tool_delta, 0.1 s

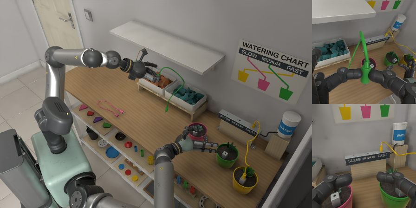R 195 897 762, 82 3 57, 57 0 -82, 37, tips 0 -28 129, 23 103 129, 0 27 130, -23 103 129. L -11 668 912, 80 56 22, 33 -11 -94, 7, tips 0 15 129, 23 -77 145, 0 -10 131, -23 -78 145. Base. Camera 1107, -2 68 74, 100 3 0

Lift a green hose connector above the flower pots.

R500500500500500500499t500499501i500500500m500500500r500500500 L526517491496504513493t500490495i500500500m500517488r500500500 B500500500
